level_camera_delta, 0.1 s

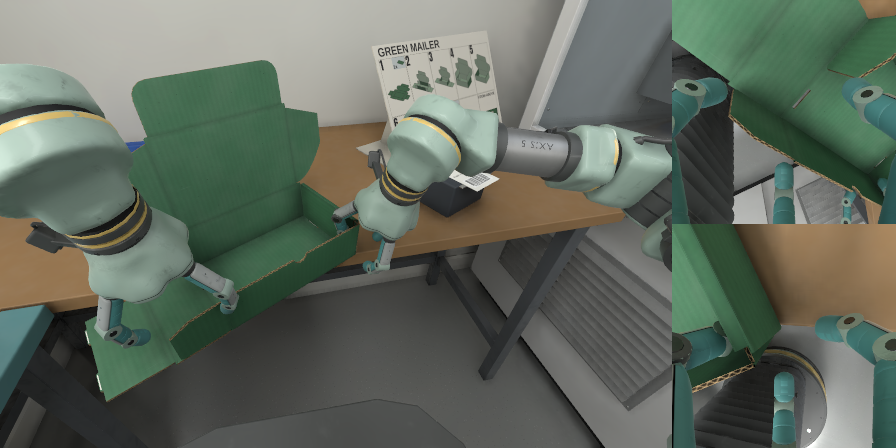R 48 368 403, -24 93 28, 92 32 -25, 55, tips 0 -36 147, 31 17 146, -31 18 147. L -189 316 248, -2 97 26, -38 -25 89, 96, tips 0 56 147, 48 -28 147, -48 -28 147. Base. Camera 401, 0 62 78, 100 0 0

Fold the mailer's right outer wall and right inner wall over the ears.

R500500500500500500500t500500499i500500500m500500500 L495557486498509503504t500502500i502499500m498499500 B500500500
